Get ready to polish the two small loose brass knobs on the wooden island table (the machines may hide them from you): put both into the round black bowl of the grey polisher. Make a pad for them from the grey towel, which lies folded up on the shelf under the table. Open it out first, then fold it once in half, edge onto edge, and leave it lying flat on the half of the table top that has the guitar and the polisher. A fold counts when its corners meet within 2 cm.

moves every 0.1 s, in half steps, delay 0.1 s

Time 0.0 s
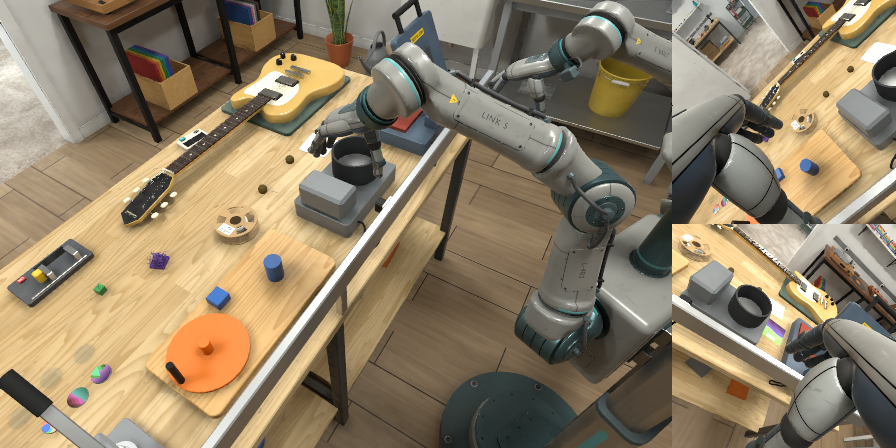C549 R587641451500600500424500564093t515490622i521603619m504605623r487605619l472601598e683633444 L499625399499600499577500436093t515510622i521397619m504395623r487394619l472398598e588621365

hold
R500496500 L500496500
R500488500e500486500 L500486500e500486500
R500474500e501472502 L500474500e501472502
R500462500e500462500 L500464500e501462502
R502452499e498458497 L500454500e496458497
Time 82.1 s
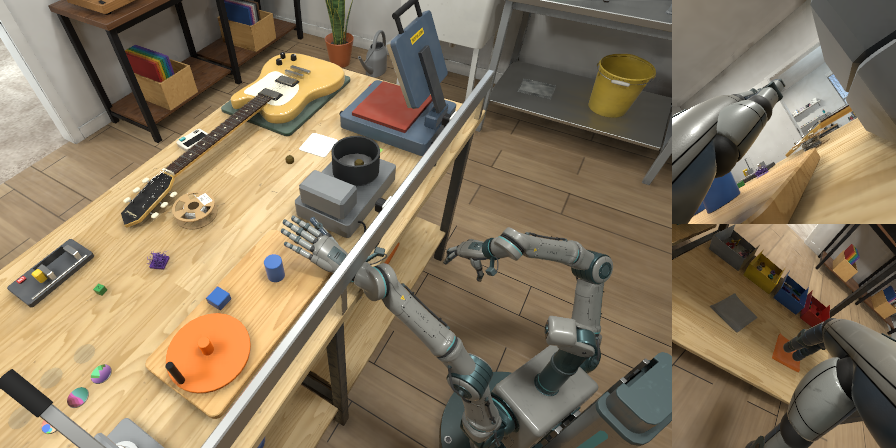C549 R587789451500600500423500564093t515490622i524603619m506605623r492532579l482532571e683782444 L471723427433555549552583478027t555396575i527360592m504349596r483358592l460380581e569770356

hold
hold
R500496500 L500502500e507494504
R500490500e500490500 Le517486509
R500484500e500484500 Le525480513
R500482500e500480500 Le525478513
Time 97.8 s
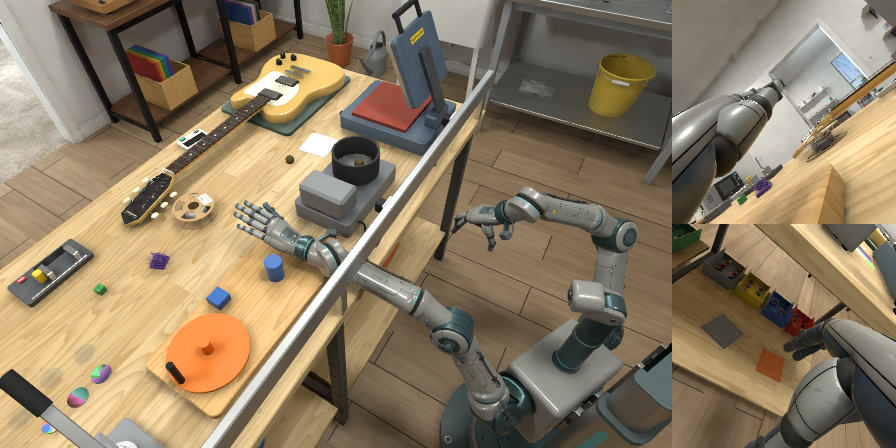C549 R587750451500600500424500564093t515490622i524603619m506605623r492532579l482532571e683743444 L439720439430560538554580475027t555396575i527360592m504349596r483358592l460380581e556742373

hold
hold
hold
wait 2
R500496500
R500488500e500490500 L500502500e506486498
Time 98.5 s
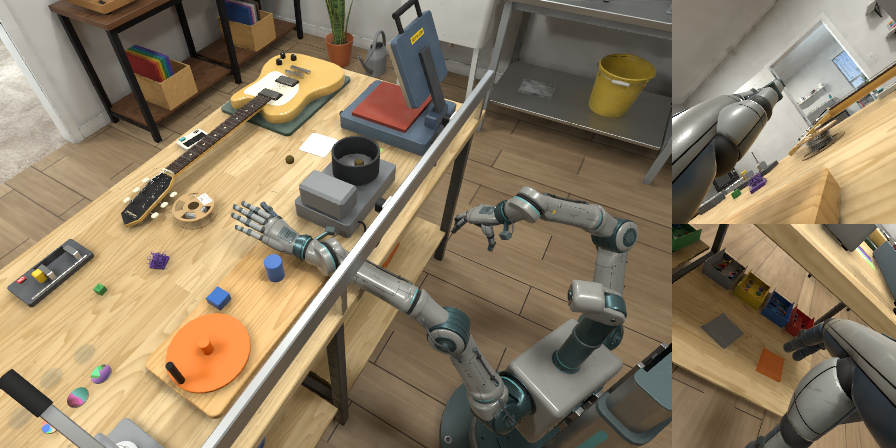C549 R587750451500600500424500564093t515490622i524603619m506605623r492532579l482532571e683743444 L439720439430560539555580476027t555396575i527360592m504349596r483358592l460380581e555742374

R500480500e501480502 Le511470497
R500474500e501472502 Le511462497
R500474500e500472500 Le510464497
R500478500e500476500 L500500500e507470496
R500484500e500484500 L502498499e503480497
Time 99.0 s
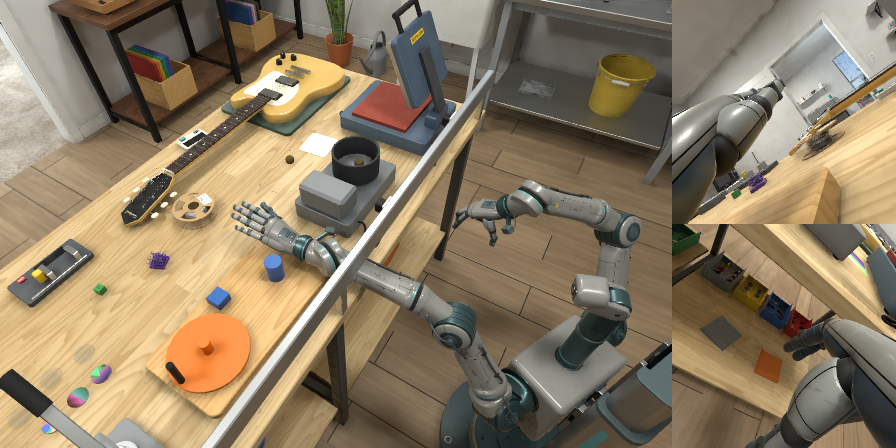C549 R587744451500600500424500564093t515490622i524603619m506605623r492532579l482532571e683737444 L439721439430560539555580476027t555396575i527360592m504349596r483358592l460380581e557735373

Le502492499
hold
hold
hold
L490504507505500494500
L481508514509502489500
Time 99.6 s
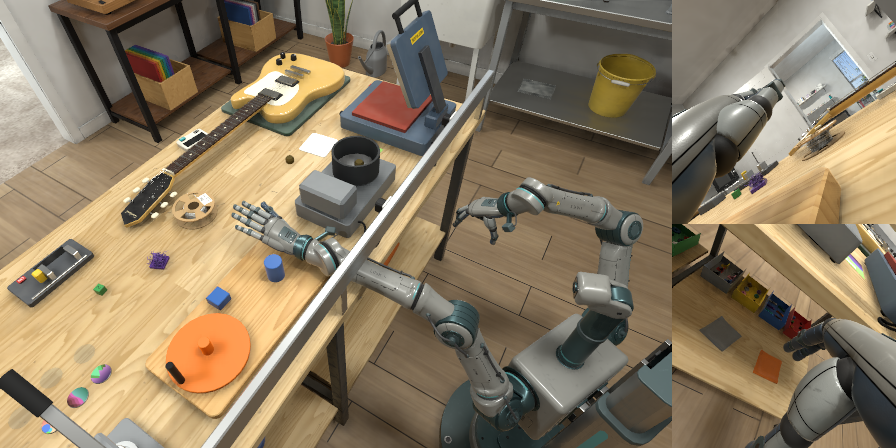C549 R587743451500600500424500564093t515490622i524603619m506605623r492532579l482532571e683735444 L439720439430560539555580476027t555396575i527360592m504349596r483358592l460380581e558733372

L479510519509502489500
L480508517509500489500
L489504512
hold
hold
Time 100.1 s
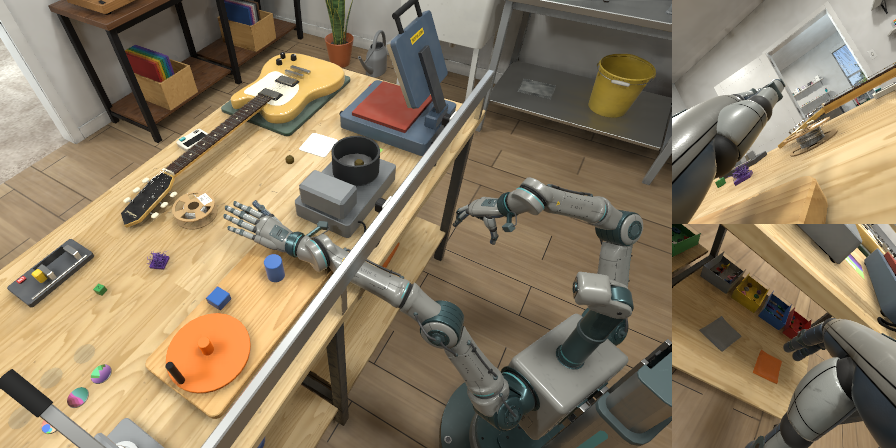C549 R587743451500600500424500564093t515490622i524603619m506605623r492532579l482532571e683735444 L435723443436563544563576481027t555396575i527360592m504349596r483358592l460380581e551739376

hold
hold
R500494500e500494500 L500502500e502492499
R500484500e500484500 Le506478498
R500476500e500474500 Le510466497
R500472500e501472502 Le510462497
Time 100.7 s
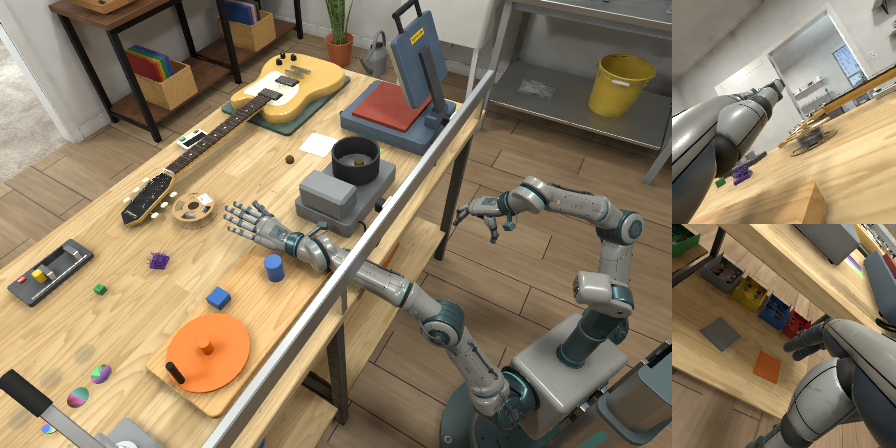C549 R587741451500600500424500564093t515490622i524603619m506605623r492532579l482532571e683734444 L435723443436563544562576481027t555396575i527360592m504349596r483358592l460380581e552737376

R500472500e501472502 L500500500e508466498
R500478500e502478499 L500500500e503474497
R500488500e502486499 Le501484498
hold
hold
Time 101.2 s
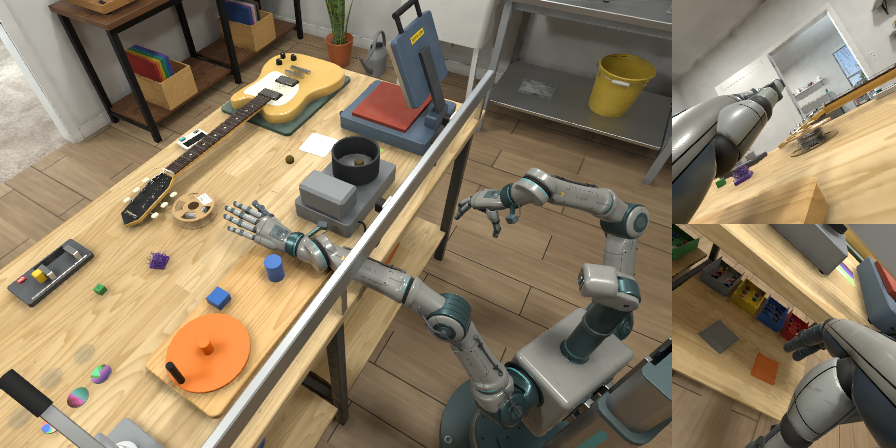C549 R587735451500600500423500564093t515490622i524603619m506605623r492532579l482532571e683727444 L435723443436563544562576481027t555396575i527360592m504349596r483358592l460380581e553729375

hold
hold
hold
L490502507503500497500
L481504514506500492500
L476508518505500490500
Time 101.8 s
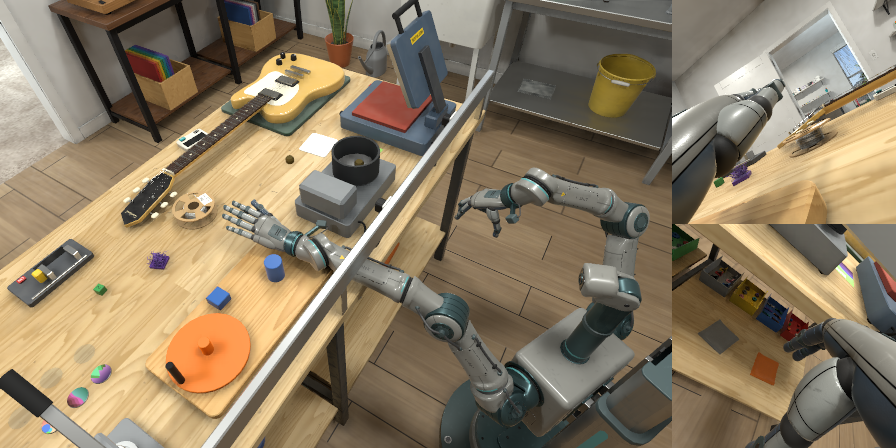C549 R587735451500600500424500564093t515490622i524603619m506605623r492532579l482532571e683727444 L433723444437564545564575482027t555396575i527360592m504349596r483358592l460380581e552730376

L480506517506500492500
L488502510
L497500503
hold
hold
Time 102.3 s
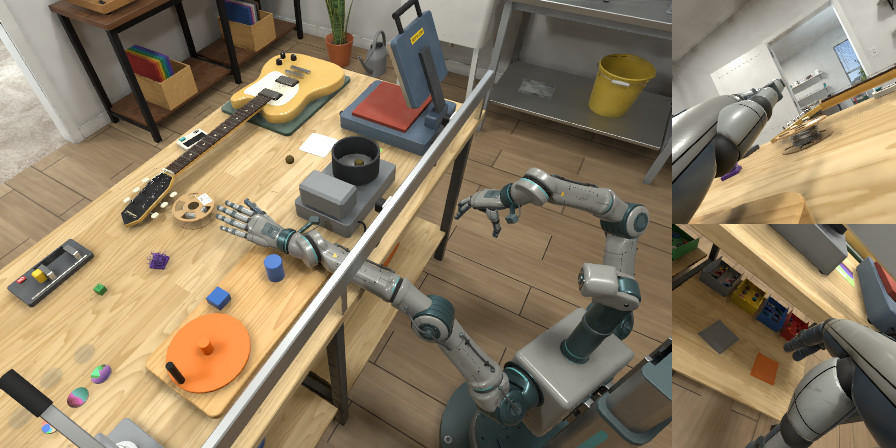C549 R587735451500600500424500564093t515490622i524603619m506605623r492532579l482532571e683727444 L430724447441565547567572485027t555396575i527360592m504349596r483358592l460380581e546737379

R500498500
R500494500e500494500 L500502500e502490499
R500484500e501484502 Le506478498
R500476500e501476502 Le508468498
R500474500e501472502 L500500500e508464498
R500476500e501474502 Le506468498
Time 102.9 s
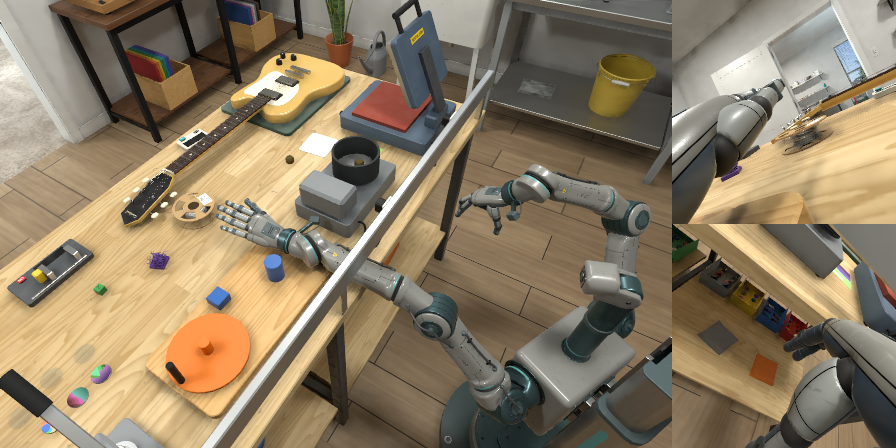C549 R587731451500600500424500564093t515490622i524603619m506605623r492532579l482532571e683724444 L430724447440565547567573485027t555396575i527360592m504349596r483358592l460380581e547732378

R500482500e500482500 L500500500
hold
hold
hold
hold
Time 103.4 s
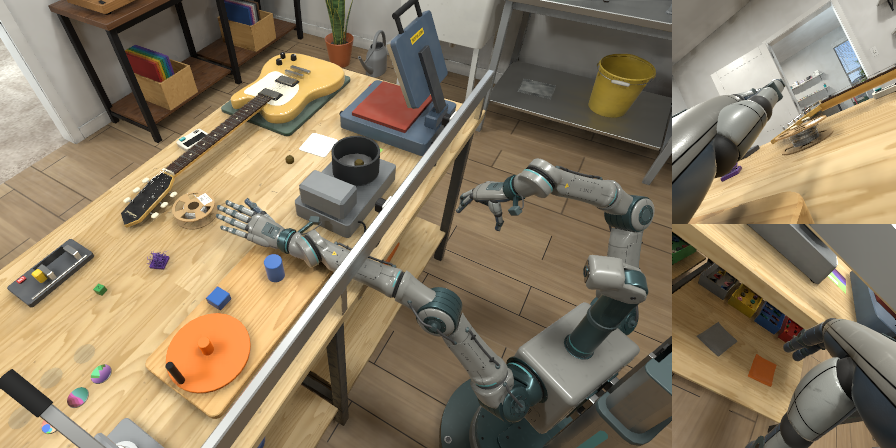C549 R587728451500600500424500564093t515490622i524603619m506605623r492532579l482532571e683721444 L430724447440565547567573485027t555396575i527360592m504349596r483358592l460380581e548727378

L493502504501500498500
L488504510503500495500
L485506511504500493500
L486504510
L492502507501502498500
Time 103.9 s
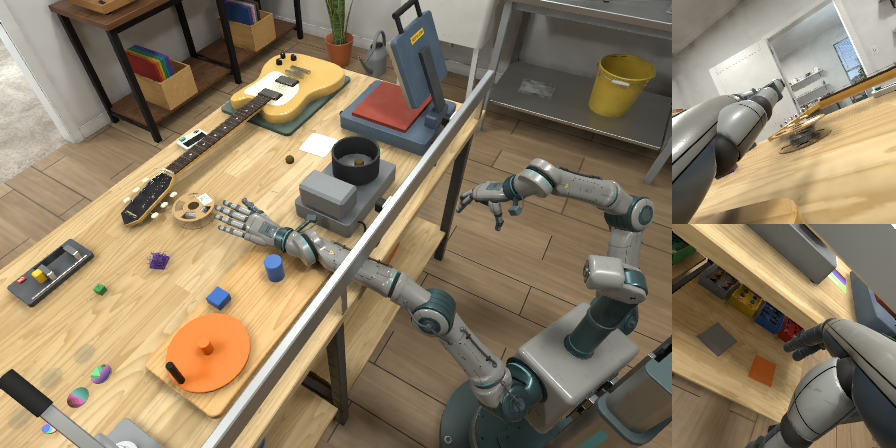C549 R587728451500600500424500564093t515490622i524603619m506605623r492532579l482532571e683721444 L428725449443566548570570486027t555396575i527360592m504349596r483358592l460380581e545732380

hold
hold
hold
hold
hold
R500494500e500492500 L500502500e505488503
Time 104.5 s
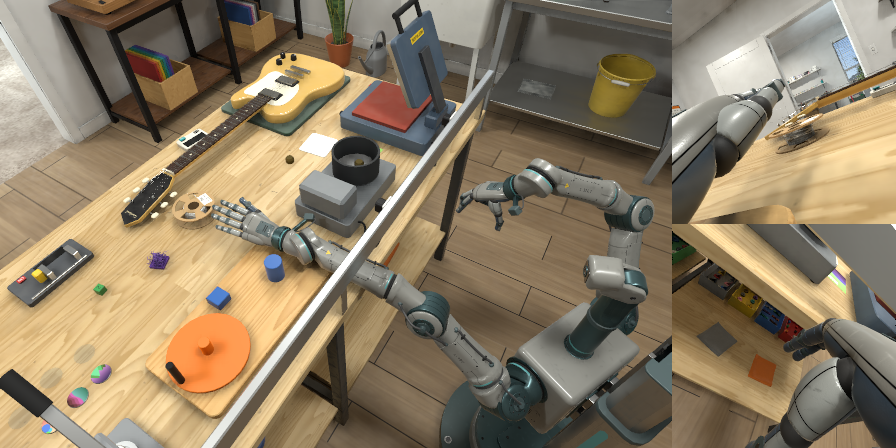C549 R587728451500600500424500564093t515490622i524603619m506605623r492532579l482532571e683721444 L427725450444567549570570486027t555396575i527360592m504349596r483358592l460380581e542734380

R500484500e500484500 Le509476502
R500476500e500476500 Le508466500
R500476500e500476500 L500500500e506468500
R500482500e500482500 L500500500e504476499
R500492500e500492500 Le502488499
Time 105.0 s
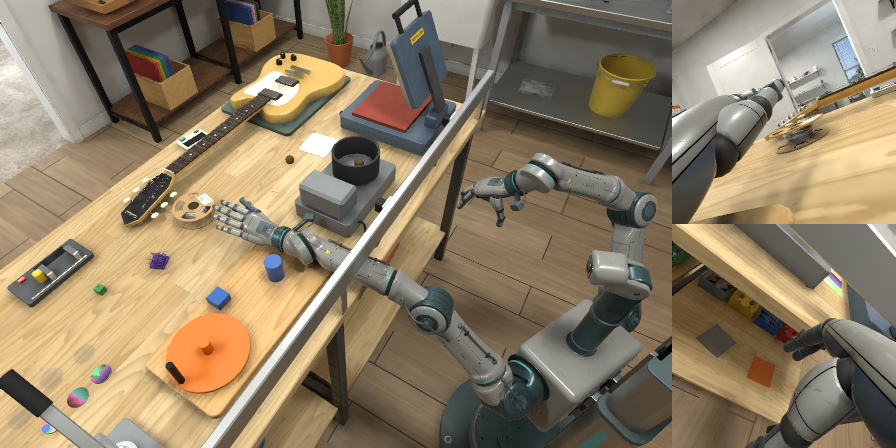C549 R587722451500600500424500564093t515490622i524603619m506605623r492532579l482532571e683715444 L427725450444567549570570486027t555396575i527360592m504349596r483358592l460380581e544727380

hold
hold
L499506504502500491500
L500512506502500485500
R500500500 L500516508501500483500
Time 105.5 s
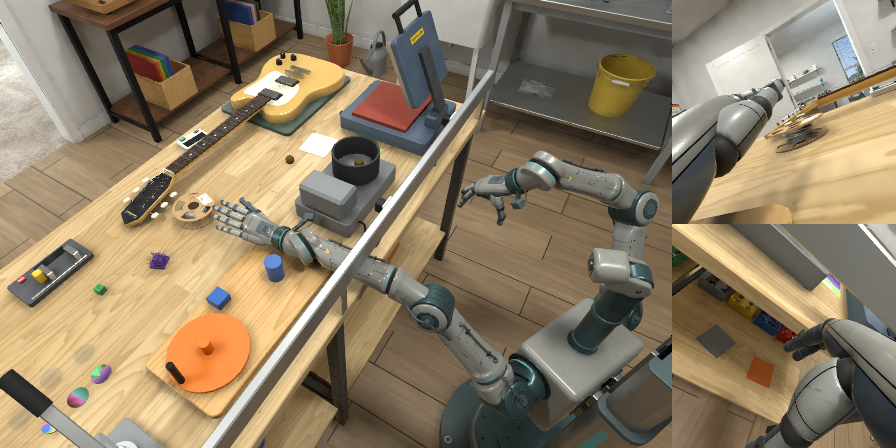C549 R587722451500600500424500564093t515490622i524603619m506605623r492532579l482532571e683715444 L427725450446568550572568486027t555396575i527360592m504349596r483358592l460380581e544727380

L500512506502500485500
L501508504501500489500
hold
hold
hold
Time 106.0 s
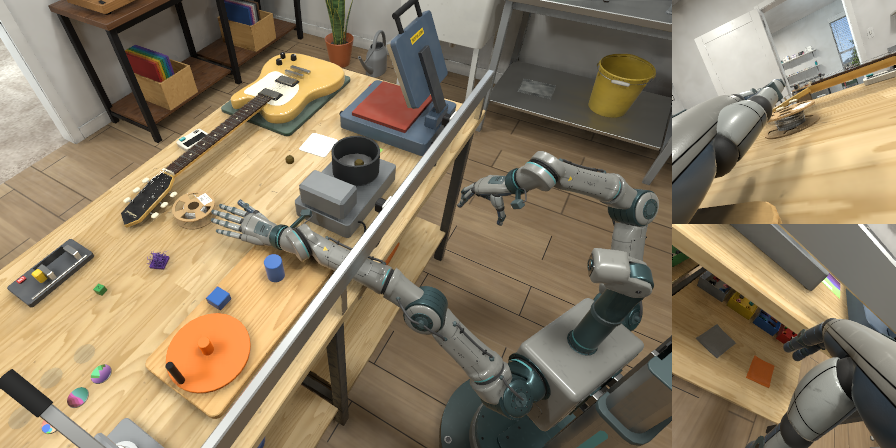C549 R587722451500600500424500564093t515490622i524603619m506605623r492532579l482532571e683715444 L428729451454573550579559487027t555396575i527360592m504349596r483358592l460380581e541731381

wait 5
R500498500
R500494500e500494500 Le502490499
R500490500e500490500
Re500492500
R500498500
hold
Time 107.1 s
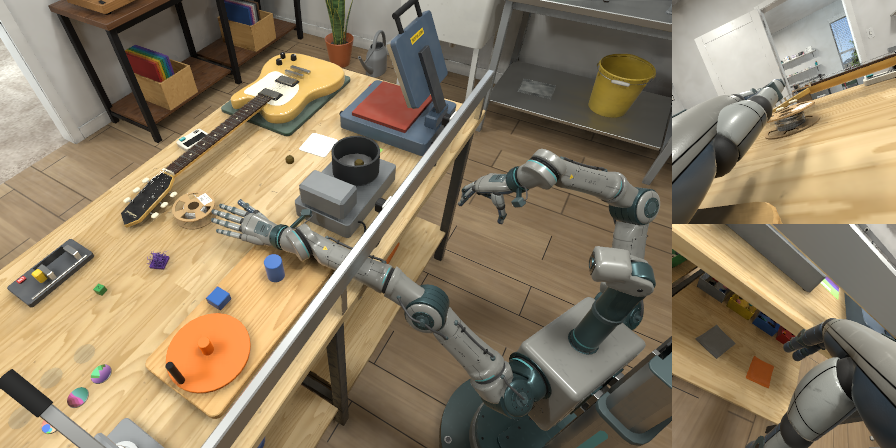C549 R587721451500600500424500564093t515490622i524603619m506605623r492532579l482532571e683713444 L428729451454573550579559487027t555396575i527360592m504349596r483358592l460380581e542729381

hold
hold
hold
Le504502507
hold
L500500500e507506515
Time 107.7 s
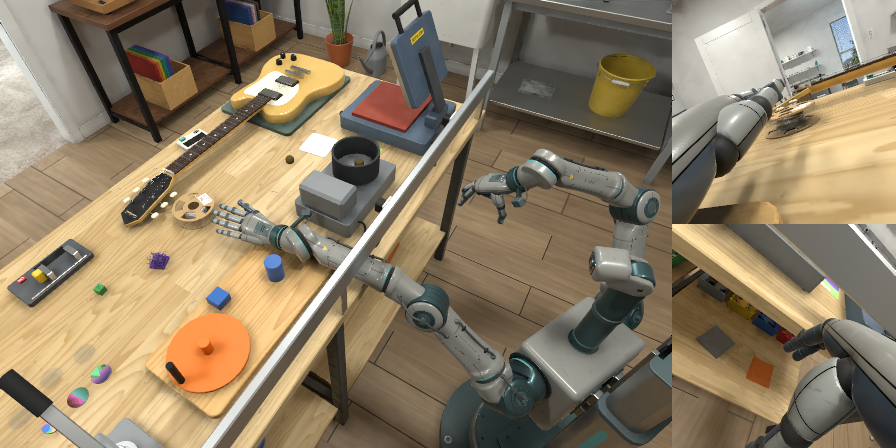C549 R587720451500600500424500564093t515490622i524603619m506605623r492532579l482532571e683713444 L428728451454573550579560487027t555396575i527360592m504349596r483358592l460380581e542729382

Le508510519
hold
Le504508513
L499498498
hold
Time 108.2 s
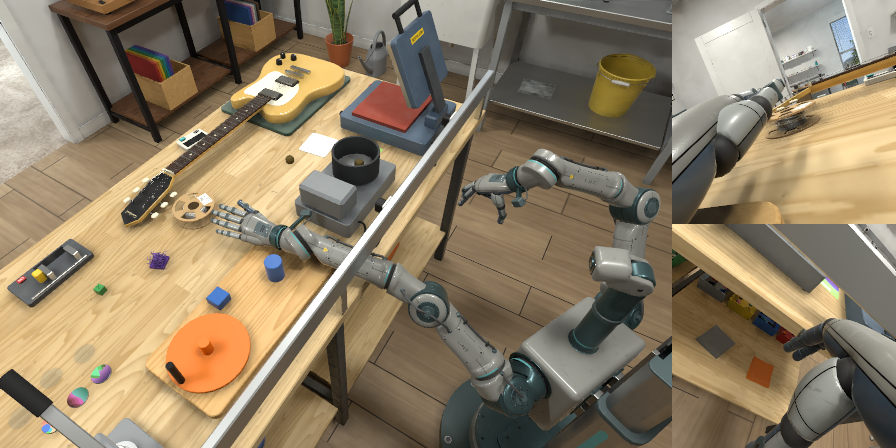C549 R587720451500600500424500564093t515490622i524603619m506605623r492532579l482532571e683713444 L428729451454573550579559486027t555396575i527360592m504349596r483358592l460380581e543731386

hold
hold
R500496500
R500490500e500490500 Le506488507
R500486500e501484502 Le508480506
R500488500e501488502
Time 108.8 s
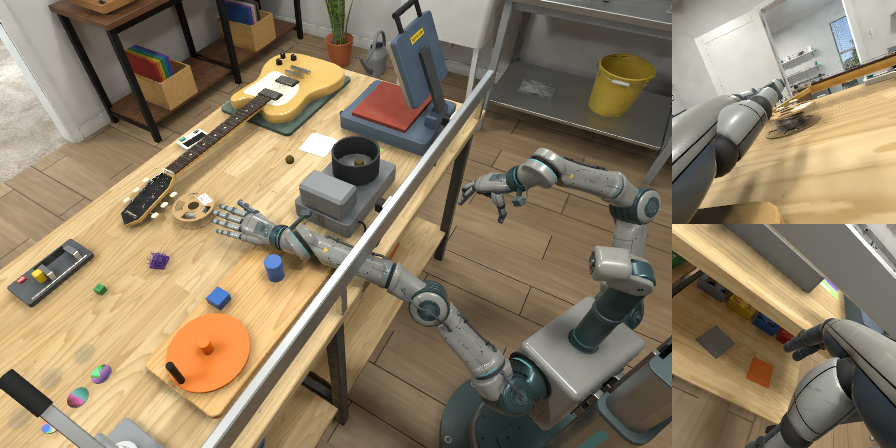C549 R587719451500600500424500564093t515490622i524603619m506605623r492532579l482532571e683712444 L428729451454573550579559486027t555396575i527360592m504349596r483358592l460380581e544730386

R500496500
hold
hold
hold
hold
Le503508510
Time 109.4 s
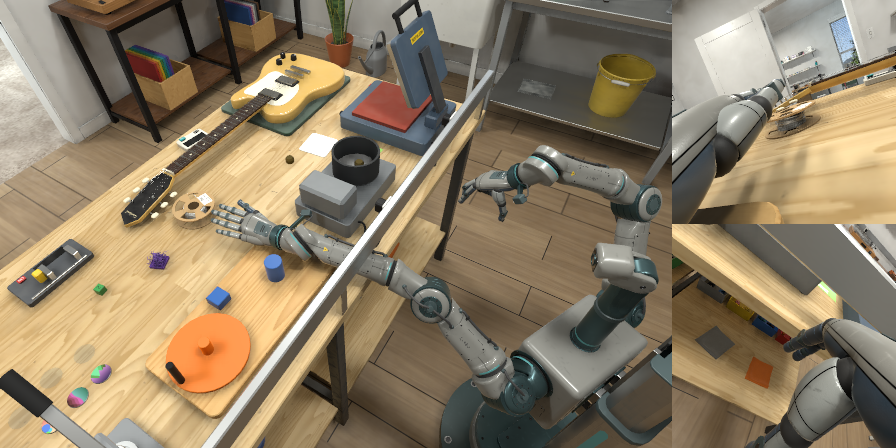C549 R587718451500600500424500564093t515490622i524603619m506605623r492532579l482532571e683711444 L428729451454573550579559486027t555396575i527360592m504349596r483358592l460380581e545728387

hold
L500498500501498502500e503512518
Le504516520
Le501516516
hold
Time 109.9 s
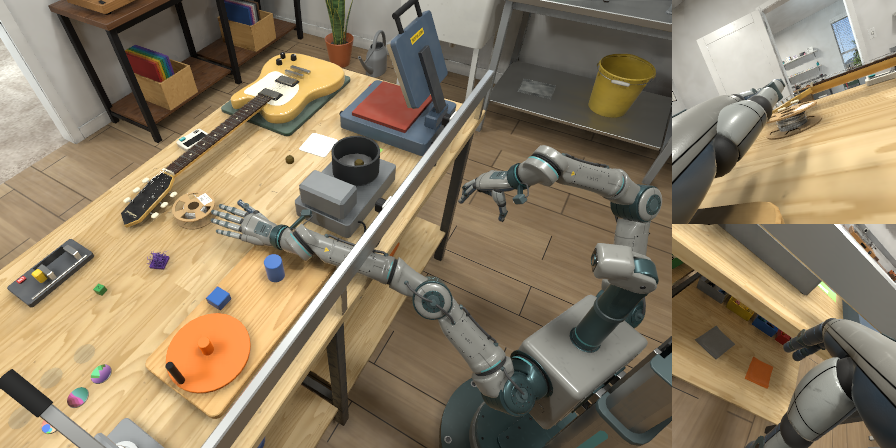C549 R587718451500600500424500564093t515490622i524603619m506605623r492532579l482532571e683711444 L428729451453573550579560487027t555396575i527360592m504349596r483358592l460380581e546731390

hold
hold
R500498500
R500490500e500490500 Le504490505
R500480500e502478501 Le507480508
R500476500e502474501 Le509474508
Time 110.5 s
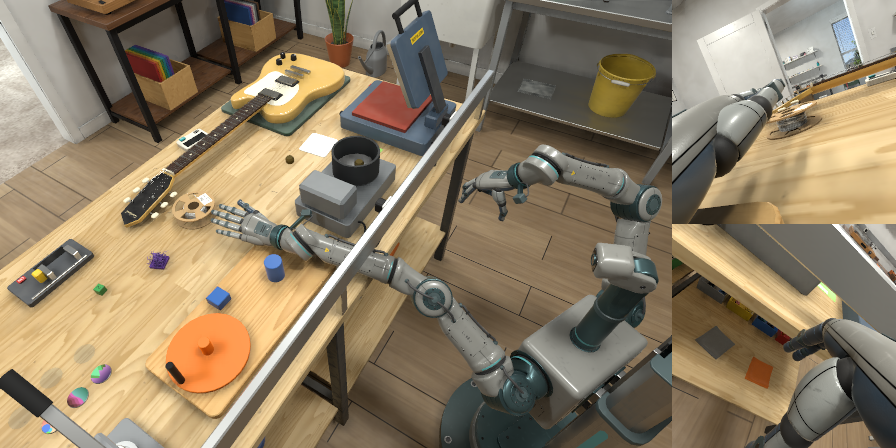C549 R587717451500600500424500564093t515490622i524603619m506605623r492532579l482532571e683710444 L428729451453573550579560487027t555396575i527360592m504349596r483358592l460380581e546731391

R500476500e501476502 Le506474507
R500484500e501482502 L500500500
L500500500
hold
hold
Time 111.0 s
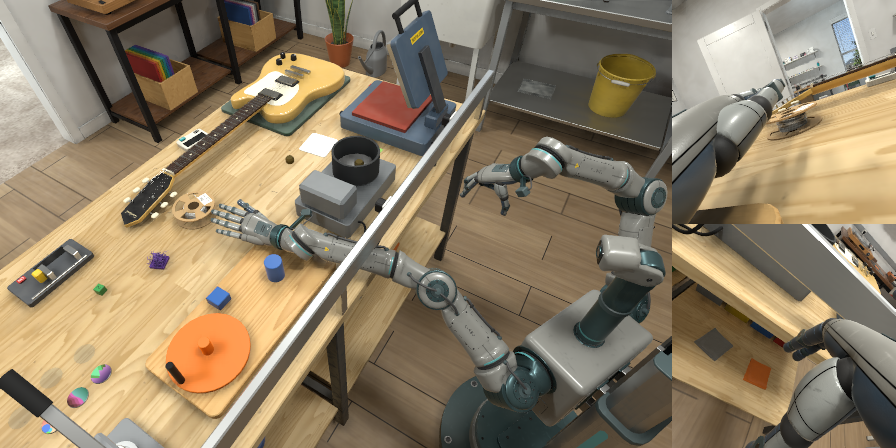C549 R587712451500600500424500564093t515490622i524603619m506605623r492532579l482532571e683705444 L428728451453573550579560487027t555396575i527360592m504349596r483358592l460380581e548726393

R500498500
hold
hold
Le500510506
Le500518513
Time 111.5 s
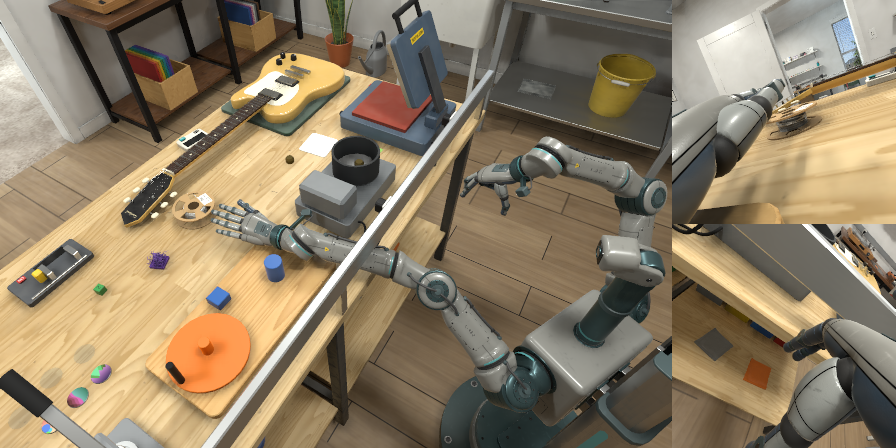C549 R587712451500600500424500564093t515490622i524603619m506605623r492532579l482532571e683705444 L428729451453573550579560487027t555396575i527360592m504349596r483358592l460380581e548726393

Le500520515
L500498500e497518511
Le498512507
hold
hold
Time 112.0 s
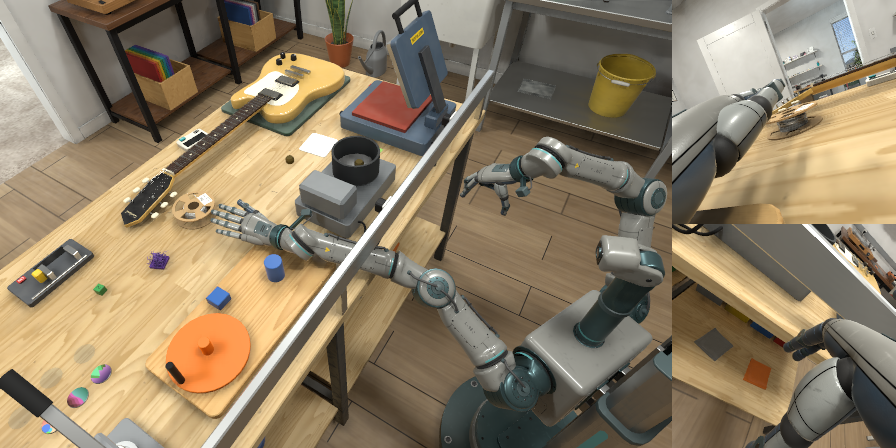C549 R587712451500600500424500564093t515490622i524603619m506605623r492532579l482532571e683705444 L427729451453573550579560487027t555396575i527360592m504349596r483358592l460380581e548730396

hold
R500498500 L500502500
R500492500e500490500 Le503494503
R500482500e500480500 Le506484507
R500474500e501474502 Le507478508
R500474500e501472502 Le507478508
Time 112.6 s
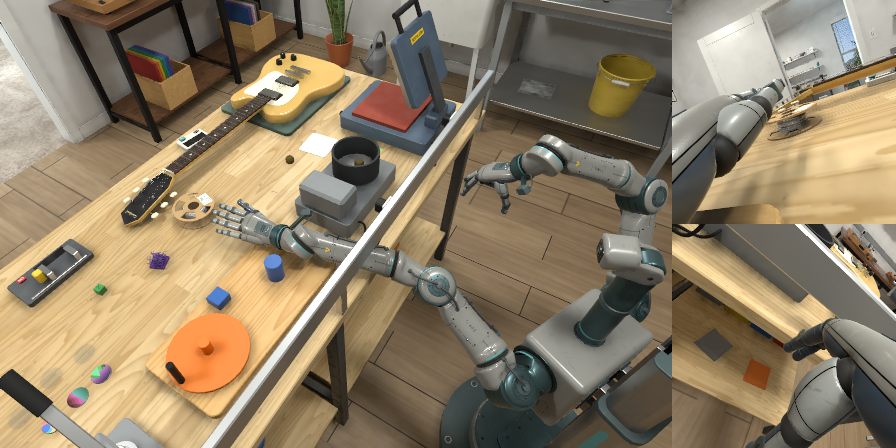C549 R587710451500600500424500564093t515490622i524603619m506605623r492532579l482532571e683703444 L428729451453573550579560487027t555396575i527360592m504349596r483358592l460380581e548729397

R500478500e501476502 Le504480507
R500486500e500484500 L500498500
L500500500
hold
hold
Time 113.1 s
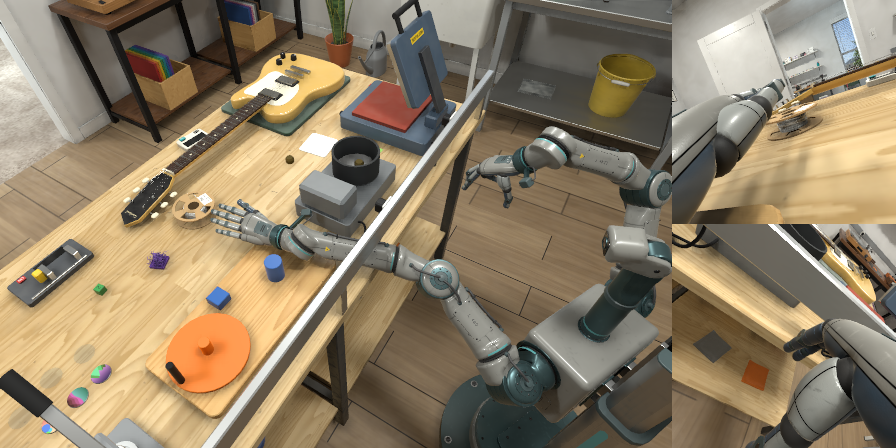C549 R587705451500600500424500564093t515490622i524603619m506605623r492532579l482532571e683698444 L428729451453573550579560487027t555396575i527360592m504349596r483358592l460380581e550724398

hold
hold
L500498500e499506504
Le498516509
Le499522511
L500500500e498520509
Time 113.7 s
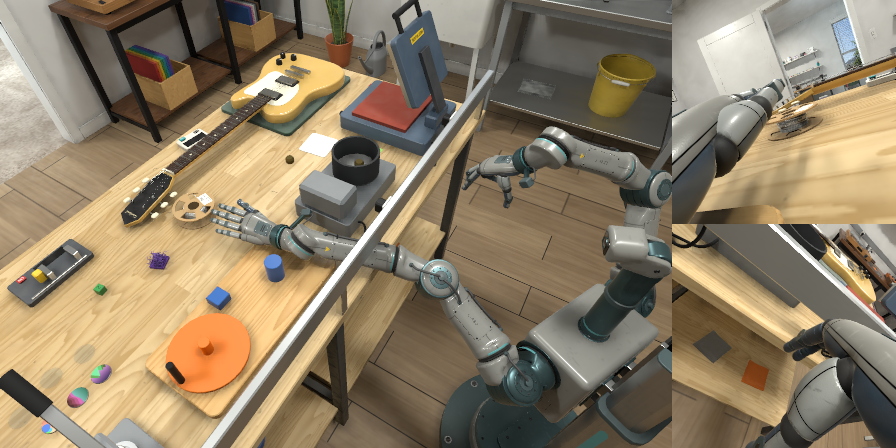C549 R587705451500600500424500564093t515490622i524603619m506605623r492532579l482532571e683698444 L428729451453573550579560487027t555396575i527360592m504349596r483358592l460380581e549726399

Le499512504
hold
hold
hold
R500496500
R500490500e500490500 L500502500e503494503
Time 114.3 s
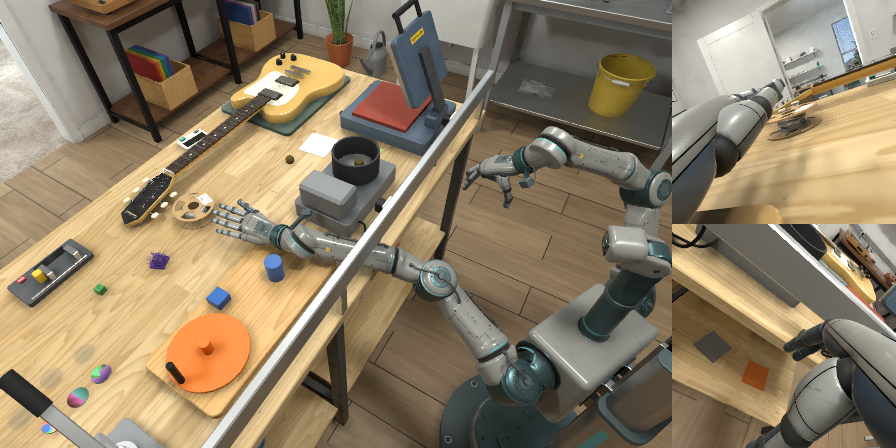C549 R587705451500600500424500564093t515490622i524603619m506605623r492532579l482532571e683698444 L428729451453573550579560487027t555396575i527360592m504349596r483358592l460380581e549729400

R500480500e501480502 Le504486507
R500472500e501472502 Le507480508
R500470500e500468500 L500500500e507480508
R500472500e502468499 Le505480509
R500476500e500474500 L500500500e504484507
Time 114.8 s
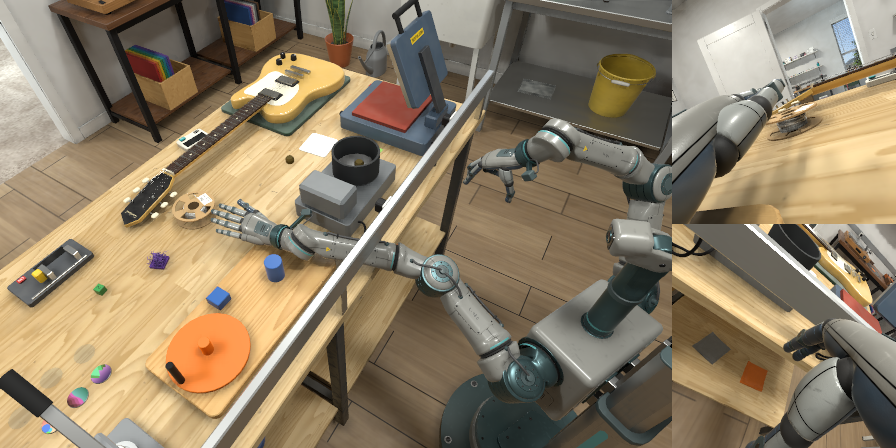C549 R587699451500600500424500564093t515490622i524603619m506605623r492532579l482532571e683692444 L428729451453573550579560487027t555396575i527360592m504349596r483358592l460380581e550725402

R500484500e500484500 Le503490503
Re500494500
R500498500
hold
L500498500
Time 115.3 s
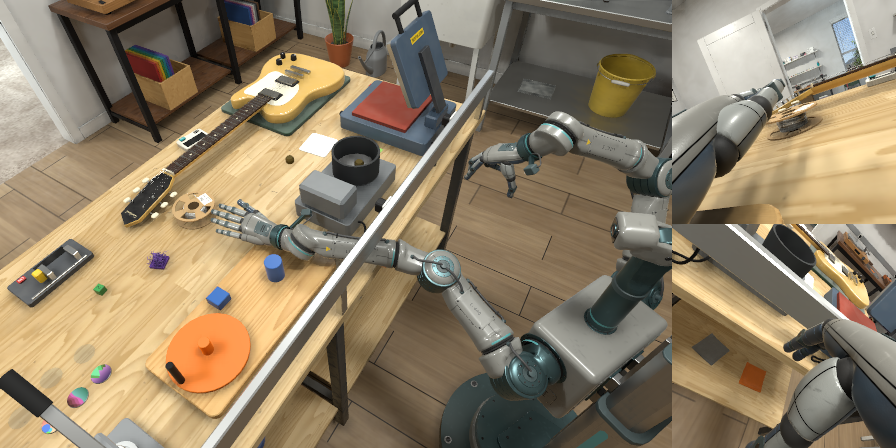C549 R587696451500600500424500564093t515490622i524603619m506605623r492532579l482532571e683688444 L428729451453573550579560487027t555396575i527360592m504349596r483358592l460380581e551723403

hold
hold
Le501512504
Le498520507
hold
Le499512502
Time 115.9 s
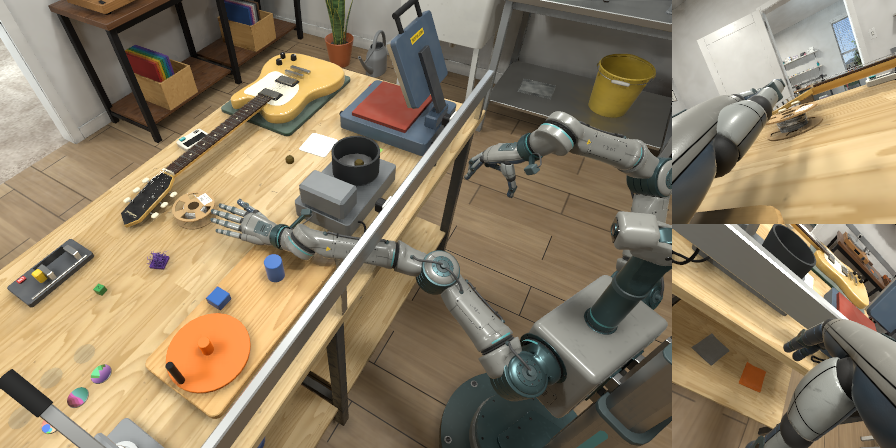C549 R587696451500600500424500564093t515490622i524603619m506605623r492532579l482532571e684688444 L427729451453573550579559487027t555396575i527360592m504349596r483358592l460380581e551725404

hold
hold
hold
hold
R500494500
R500486500e500486500 Le503492503
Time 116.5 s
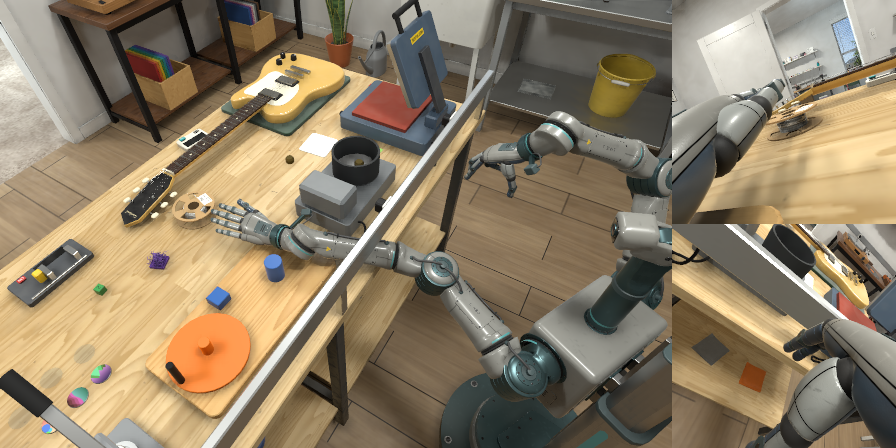C549 R587695451500600500424500564093t515490622i524603619m506605623r492532579l482532571e683688444 L428729451453573550579559487027t555396575i527360592m504349596r483358592l460380581e551726404

R500476500e501474502 Le504486507
R500472500e501468504 Le505482509
R500470500e501470502 Le504482507
R500472500e500472500 Le504484505
R500478500e500478500 Le503488503
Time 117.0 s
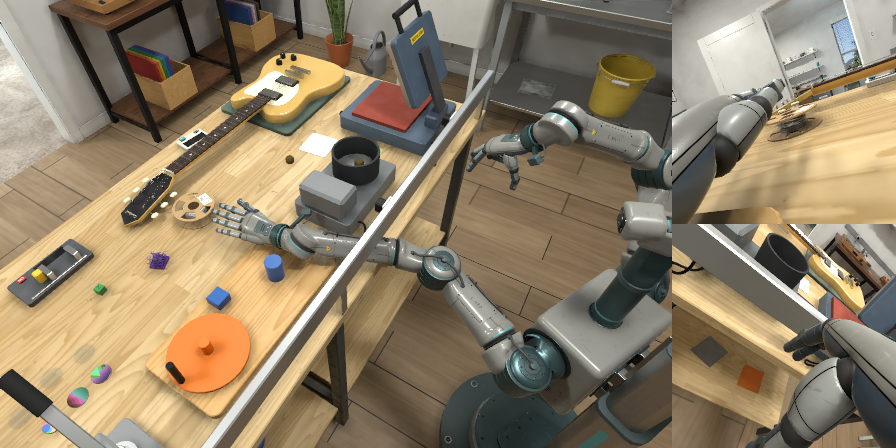C549 R587688451500600500424500564093t515490622i524603619m506605623r492532579l482532571e683682444 L428729451453573550579559487027t555396575i527360592m504349596r483358592l460380581e551723405

R500488500e500488500 L500500500
hold
hold
hold
Le499512502
Le497522503
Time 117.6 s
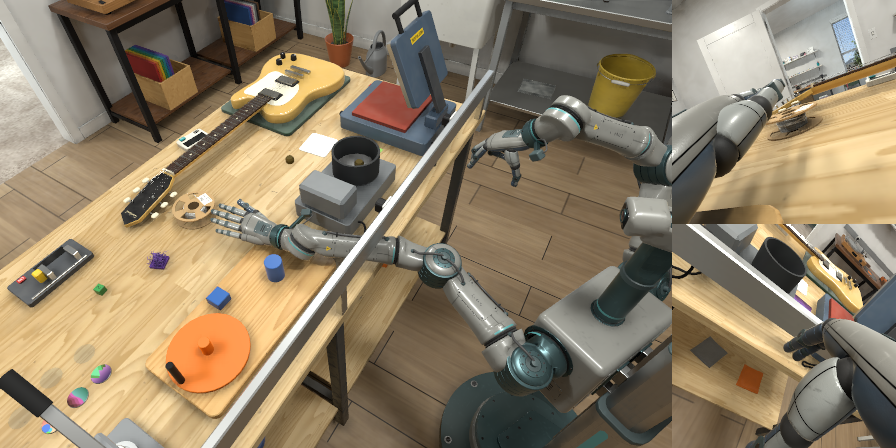C549 R587686451500600500424500564093t515490622i524603619m506605623r492532579l482532571e683679444 L427729451453573550579559487027t555396575i527360592m504349596r483358592l460380581e552721406

L500500500e499524502
hold
hold
hold
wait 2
R500496500 L500502500
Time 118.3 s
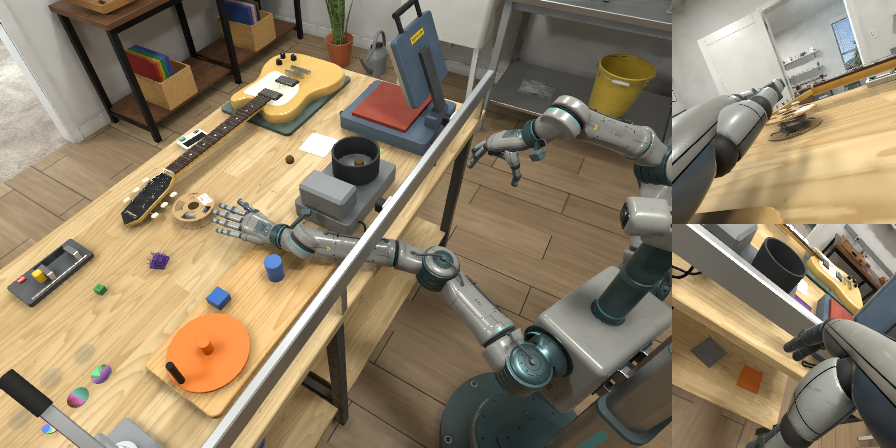C549 R587686451500600500424500564093t515490622i524603619m506605623r492532579l482532571e683679444 L428729451453573550579559487027t555396575i527360592m504349596r483358592l460380581e551725407

R500486500e500486500 Le501496502
R500476500e500476500 Le503490503
R500472500e501470502 Le504484505
R500470500e501468502 Le504486505
R500470500e500468500 Le503486503
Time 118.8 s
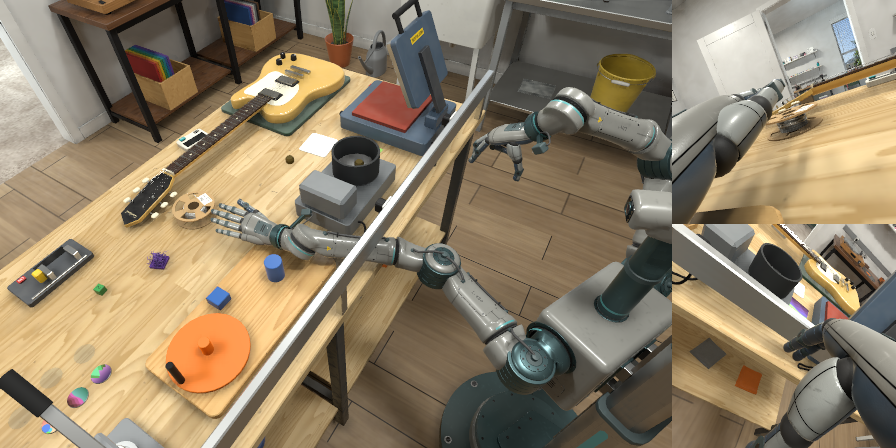C549 R587681451500600500424500564093t515490622i524603619m506605623r492532579l482532571e683675444 L428729451453573550579559487027t555396575i527360592m504349596r483358592l460380581e552723407

R500476500e500476500 L500500500e502488501
R500484500e500484500 L500498500e501492502
Le498496501
hold
hold
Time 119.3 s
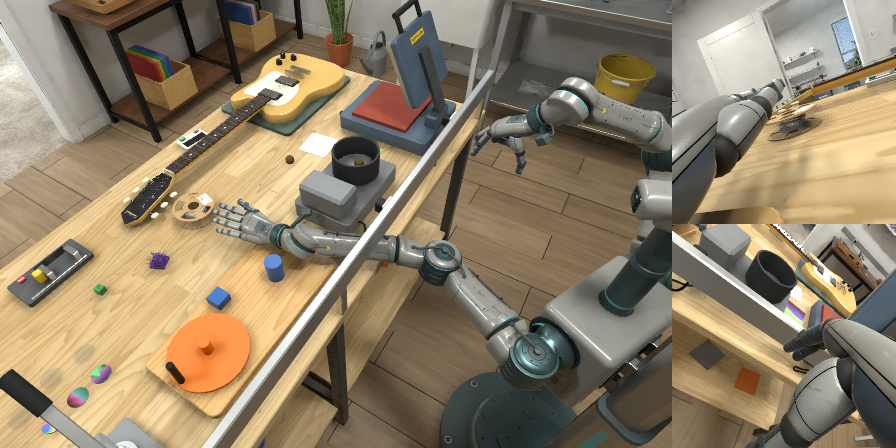C549 R587676451500600500424500564093t515490622i524603619m506605623r492532579l482532571e683669444 L428729451454573550579559487027t555396575i527360592m504349596r483358592l460380581e552720408

hold
L490504503492502502500
L481510506485502505500
L479512506482502503500
L479510506484502503500
L484508509490502501500
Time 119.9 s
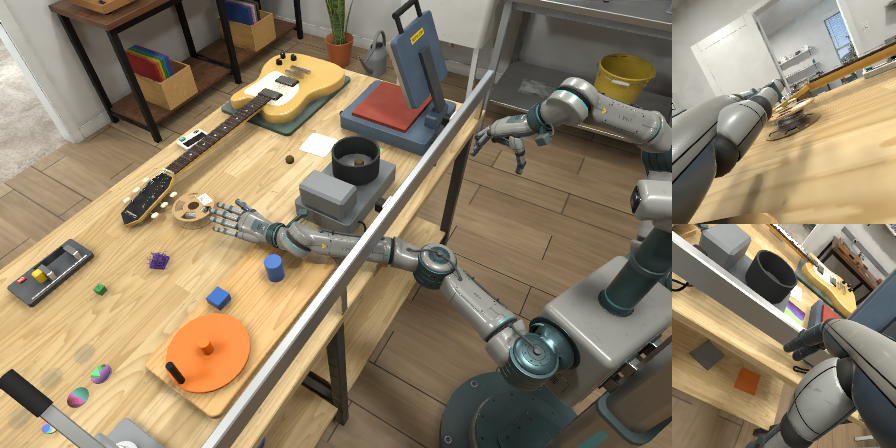C549 R587676451500600500424500564093t515490622i524603619m506605623r492532579l482532571e683669444 L424731452453577544578559480027t555396575i527360592m504349596r483358592l460380581e548721405

L486510510493502498500
L487508512495502497500
L488506510496502499500
L493502506498502499500
hold
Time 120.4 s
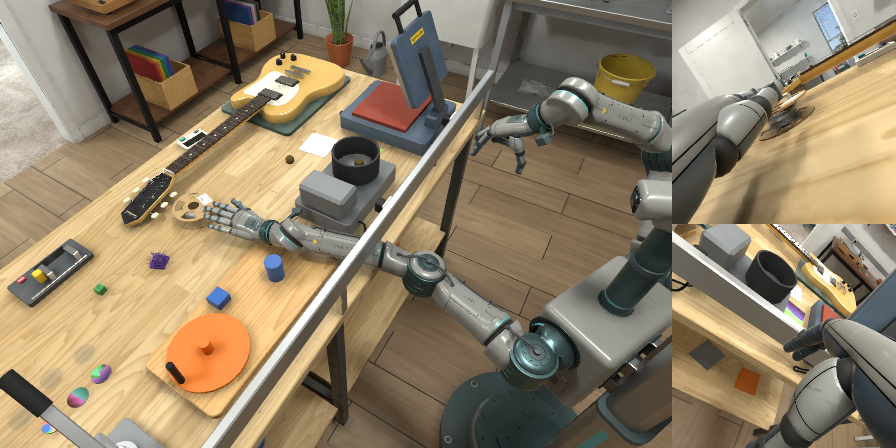C549 R587676451500600500424500564093t515490622i524603619m506605623r492532579l482532571e683669444 L420733455454580539578557475027t555396575i527360592m504349596r483358592l460380581e541721400

hold
hold
L496504499496500501500
L492506500490502503500
L491506498489502503500
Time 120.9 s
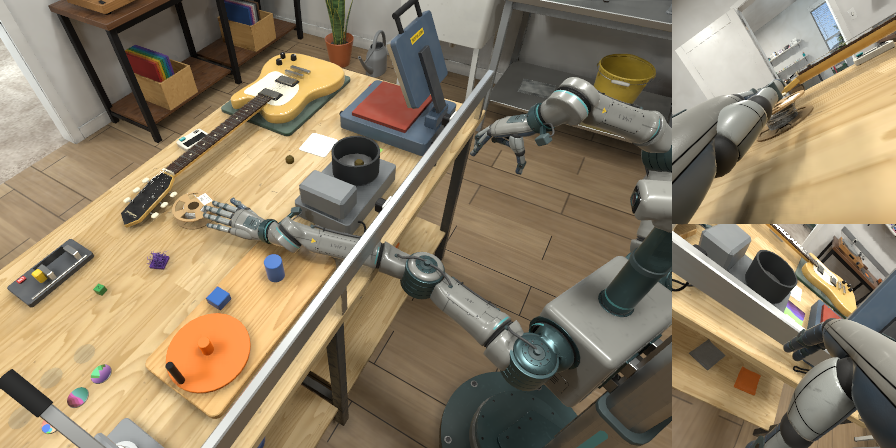C549 R587676451500600500424500564093t515490622i524603619m506605623r492532579l482532571e683669444 L420733455454581538578557473027t555396575i527360592m504349596r483358592l460380581e540720399

L492504500490502503500
L492502507498502499500
L493502511505502494500
L496502507
hold
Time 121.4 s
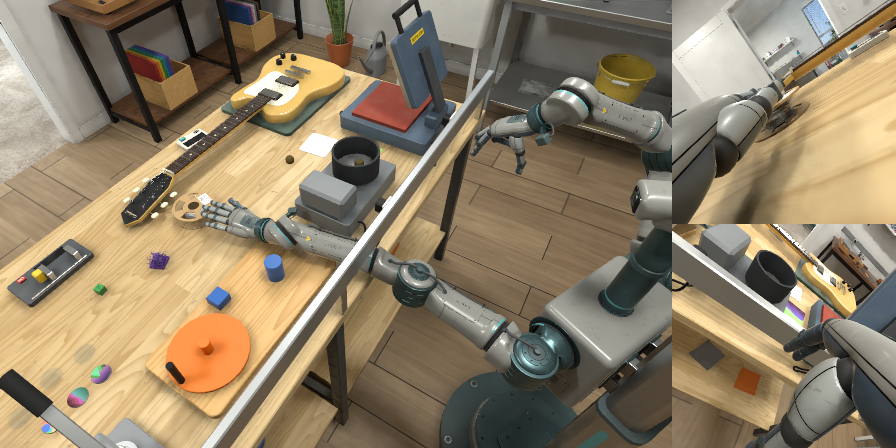C549 R587676451500600500424500564093t515490622i524603619m506605623r492532579l482532571e683669444 L418734456455582535578555469027t555396575i527360592m504349596r483358592l460380581e534720392

L501500502
hold
hold
L499506498497500497500
L501510496494500495500
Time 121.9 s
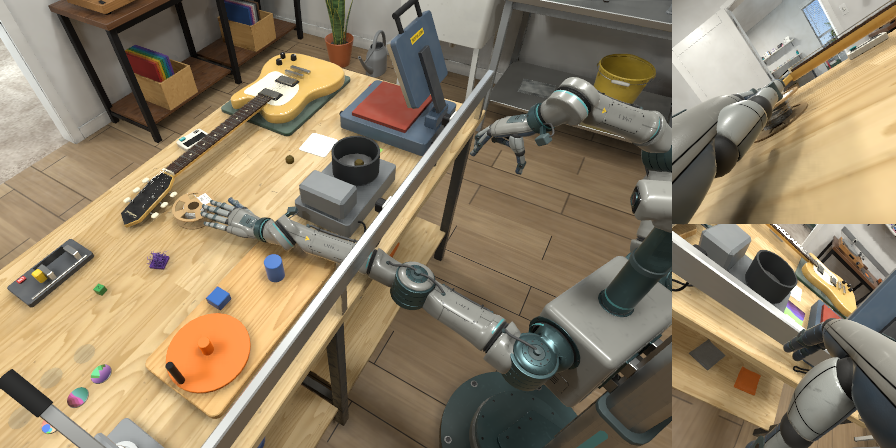C549 R587676451500600500424500564093t515490622i524603619m506605623r492532579l482532571e683669444 L418735456456582535578555469027t555396575i527360592m504349596r483358592l460380581e533720392

L503510497494500495500
L504510501498498492500
L504510501498498492500
L505510496498500494500
hold
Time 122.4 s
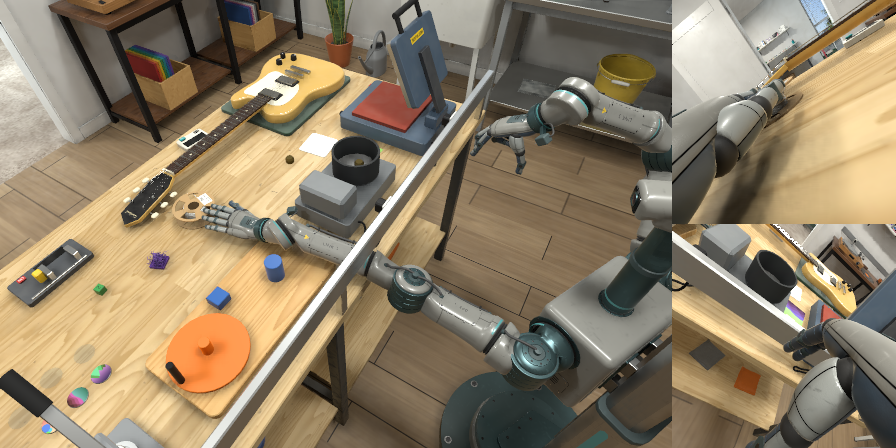C549 R587676451500600500424500564093t515490622i524603619m506605623r492532579l482532571e683669444 L419738456460586531581549468027t555396575i527360592m505348595r483358592l460380581e532720390

L502504501499500498500m500501500
Lm500501501
hold
Lm500502503
Lm500504505
